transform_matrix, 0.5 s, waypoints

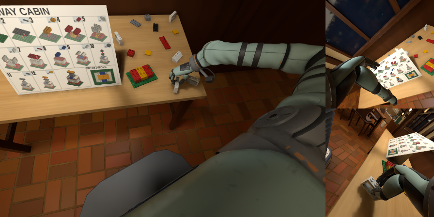R 423 -322 755, 0 0 -100, 53 85 0, 11, tips 13 25 104, 17 49 105, 4 48 106. L 468 3 1179, 0 0 -100, -100 0 0, 81, tips 13 10 103, 18 -89 104, 3 -90 105. Base. Head -30 55. Camera 157 -38 1276, 32 -29 -90, -49 -87 10
right matrix: -0.846 0.533 0.003 0.423 0.533 0.846 -0.001 -0.322 -0.003 0.001 -1.000 0.755; gripper: 0.011; thumb: 0.013 0.025 0.104; index: 0.017 0.049 0.105; middle: 0.004 0.048 0.106
left matrix: 0.001 -1.000 0.001 0.468 -1.000 -0.001 0.002 0.003 -0.002 -0.001 -1.000 1.179; gripper: 0.081; thumb: 0.013 0.010 0.103; index: 0.018 -0.089 0.104; middle: 0.003 -0.090 0.105
base: 0.000 0.000 0.000
head: -0.524 0.960

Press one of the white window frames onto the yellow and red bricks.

right matrix: -0.678 0.735 -0.003 0.469 0.735 0.678 0.000 -0.290 0.002 -0.002 -1.000 0.789; gripper: 0.000; thumb: 0.014 0.038 0.100; index: 0.017 0.041 0.102; middle: 0.004 0.042 0.103
left matrix: 0.001 -1.000 0.000 0.468 -1.000 -0.001 0.003 0.003 -0.003 0.000 -1.000 1.179
head: -0.522 0.959
